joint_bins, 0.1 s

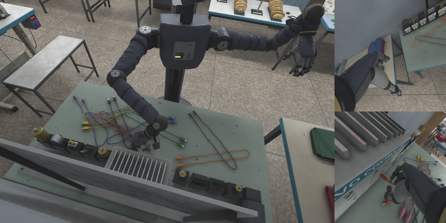R joints 83 28 -94 74 -126 101 -40, 647 -258 59, 20 1 -98, 0 -100 -2, 10, tips 17 29 106, 18 65 107, 7 43 74, -10 41 66, -22 39 59. L joints -6 83 62 107 91 -109 12, 354 497 376, 0 0 -100, -100 0 0, 96, tips 15 12 123, 21 -106 124, 4 -106 125, -13 -107 122, -28 -104 102. Torso joints 657. Base. Camera 954 -179 862, -57 8 -82, 6 100 5

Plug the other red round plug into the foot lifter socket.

129 133 126 138 125 123 123 28 128 128 128 128 128 128 128 128 128 128 128 128 128 128 128 128 128 128 128 128 128 128 255 128 128 128 128 128 128 128 128 128 128 128 128 128 128 128 128 128 128 128
